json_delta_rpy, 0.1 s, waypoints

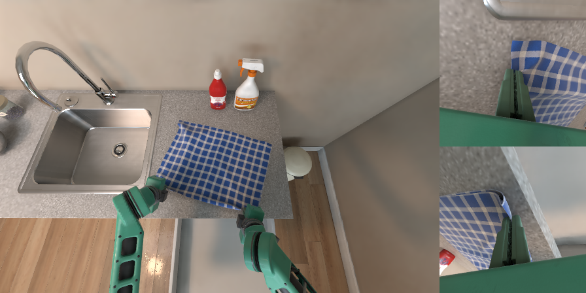R 252 -101 170, 38 0 -93, -89 26 -36, 2. L 341 227 171, 32 0 -95, 92 -26 31, 1. Base. Head 0 69. Camera 256 0 847, 36 0 -93, 0 -100 0

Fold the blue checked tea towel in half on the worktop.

{"right": {"position": {"x": 0.2, "y": 0.0, "z": 0.2}, "rotation": {"roll": 0.3, "pitch": -0.1, "yaw": 0.3}, "grip": 0.06}, "left": {"position": {"x": -3.1, "y": -0.1, "z": 3.6}, "rotation": {"roll": 0.0, "pitch": -0.2, "yaw": 0.1}, "grip": 0.36}, "base": {"forward": 0.5, "left": -0.1, "turn_left": 0.0}, "head": {"pan": -0.4, "tilt": -0.1}}
